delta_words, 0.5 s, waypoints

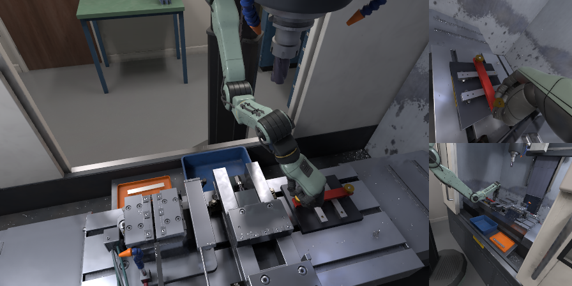R 269 707 454, 0 100 0, 81 0 -59, 21, tips 20 34 148, 31 74 150, 7 75 149, -13 52 67. Base. Camera 1730, 1 73 69, 100 -2 0

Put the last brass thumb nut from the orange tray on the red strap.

R down 1 cw 20 close 15t501510498i499495498m500495498r500500500 B500500500
